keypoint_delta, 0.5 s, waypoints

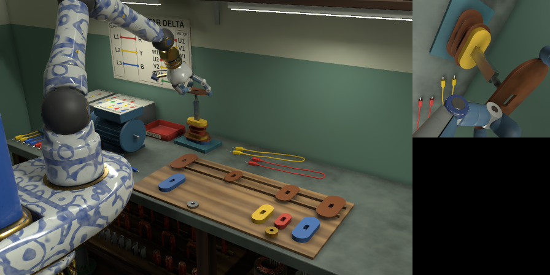R -73 490 1521, 30 89 34, 57 -45 69, 103, tips 0 28 102, 66 36 145, -65 36 145. Base. Camera 693, -1 39 92, 100 3 0

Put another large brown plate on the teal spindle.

R500554500509494511491507490t500500499i491498502m508498501 B500500500
